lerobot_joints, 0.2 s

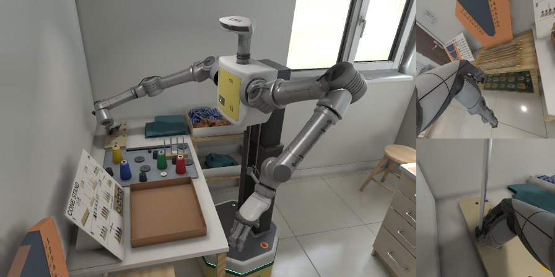R joints 53 46 -59 33 -141 90 -21, 640 -613 39, 24 -40 -88, -85 -53 1, 15, tips 16 33 134, 25 68 135, 7 59 134, -11 47 60. L joints 35 122 -78 111 -113 15 -125, 378 618 213, 0 0 -100, -92 -40 0, 104, tips 9 10 133, 25 -112 135, 6 -113 135, -11 -113 131. Torso joints 770. Base. Camera 784 1188 948, -37 -79 -49, -91 42 2
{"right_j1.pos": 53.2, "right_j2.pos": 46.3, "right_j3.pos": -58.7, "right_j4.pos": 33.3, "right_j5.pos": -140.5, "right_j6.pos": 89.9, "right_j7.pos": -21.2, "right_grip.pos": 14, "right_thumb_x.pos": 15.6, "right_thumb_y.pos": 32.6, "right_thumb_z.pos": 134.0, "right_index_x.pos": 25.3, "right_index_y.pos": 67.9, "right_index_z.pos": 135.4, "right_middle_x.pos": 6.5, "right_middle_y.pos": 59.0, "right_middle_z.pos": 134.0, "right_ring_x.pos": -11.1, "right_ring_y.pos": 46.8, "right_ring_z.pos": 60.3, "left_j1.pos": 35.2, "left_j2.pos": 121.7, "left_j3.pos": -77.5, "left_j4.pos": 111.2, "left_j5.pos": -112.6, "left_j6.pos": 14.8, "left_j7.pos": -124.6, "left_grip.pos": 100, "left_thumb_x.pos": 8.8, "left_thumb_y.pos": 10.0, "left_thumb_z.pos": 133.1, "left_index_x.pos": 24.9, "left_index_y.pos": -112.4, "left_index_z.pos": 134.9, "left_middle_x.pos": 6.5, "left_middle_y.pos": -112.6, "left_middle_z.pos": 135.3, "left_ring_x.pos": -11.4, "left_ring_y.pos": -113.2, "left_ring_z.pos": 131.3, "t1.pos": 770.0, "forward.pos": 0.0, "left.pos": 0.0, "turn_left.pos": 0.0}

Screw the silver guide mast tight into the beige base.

{"right_j1.pos": 53.4, "right_j2.pos": 46.2, "right_j3.pos": -58.6, "right_j4.pos": 32.6, "right_j5.pos": -140.6, "right_j6.pos": 89.5, "right_j7.pos": -21.5, "right_grip.pos": 0, "right_thumb_x.pos": 15.6, "right_thumb_y.pos": 39.6, "right_thumb_z.pos": 132.0, "right_index_x.pos": 25.3, "right_index_y.pos": 63.9, "right_index_z.pos": 134.4, "right_middle_x.pos": 6.5, "right_middle_y.pos": 57.0, "right_middle_z.pos": 133.0, "right_ring_x.pos": -11.1, "right_ring_y.pos": 46.2, "right_ring_z.pos": 60.4, "left_j1.pos": 35.2, "left_j2.pos": 121.7, "left_j3.pos": -77.5, "left_j4.pos": 111.2, "left_j5.pos": -112.7, "left_j6.pos": 14.8, "left_j7.pos": -124.5, "left_grip.pos": 100, "left_thumb_x.pos": 8.8, "left_thumb_y.pos": 9.9, "left_thumb_z.pos": 133.1, "left_index_x.pos": 24.9, "left_index_y.pos": -112.5, "left_index_z.pos": 134.8, "left_middle_x.pos": 6.5, "left_middle_y.pos": -112.6, "left_middle_z.pos": 135.3, "left_ring_x.pos": -11.4, "left_ring_y.pos": -113.2, "left_ring_z.pos": 131.3, "t1.pos": 770.0, "forward.pos": 0.0, "left.pos": 0.1, "turn_left.pos": 0.0}
